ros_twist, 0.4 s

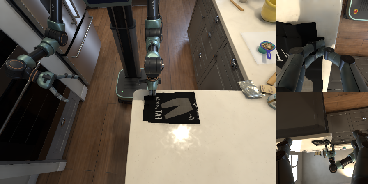R 546 -202 1029, 1 72 -69, -100 6 5, 126, tips 0 -75 145, 12 74 147, -12 74 147. L 513 249 933, 3 1 -100, -100 0 -3, 0, tips 0 1 143, 12 -2 146, -12 -2 146. Camera 859 242 1586, -47 -11 -88, -6 99 -9

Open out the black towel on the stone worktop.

right_twist: {linear: {x: 0.000, y: 0.000, z: 0.000}, angular: {x: 0.00, y: 0.00, z: 0.00}}
right_gripper: {position: 0.126}
right_thumb: {thumb_x: 0.000, thumb_y: 0.000, thumb_z: 0.000}
right_index: {index_x: 0.000, index_y: 0.000, index_z: 0.000}
right_middle: {middle_x: 0.000, middle_y: 0.000, middle_z: 0.000}
left_twist: {linear: {x: 0.000, y: 0.001, z: -0.014}, angular: {x: 0.00, y: 0.00, z: 0.00}}
left_gripper: {position: 0.000}
left_thumb: {thumb_x: 0.000, thumb_y: -0.019, thumb_z: -0.008}
left_index: {index_x: 0.000, index_y: 0.012, index_z: -0.006}
left_middle: {middle_x: 0.000, middle_y: 0.010, middle_z: -0.005}
